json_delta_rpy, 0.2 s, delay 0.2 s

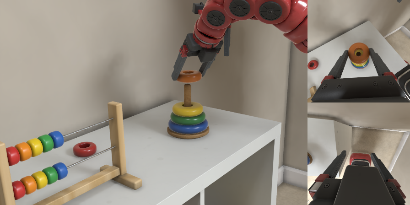R 634 86 148, 0 0 -100, 0 -100 0, 80. L 509 430 164, 60 -30 -74, -45 -89 0, 66. Camera -67 1191 384, 65 -70 -30, -74 -67 -4

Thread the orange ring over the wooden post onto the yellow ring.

{"right": {"position": {"x": -1.0, "y": -0.6, "z": 0.6}}, "left": {"position": {"x": -0.5, "y": -0.4, "z": -21.1}, "grip": 0.70}}
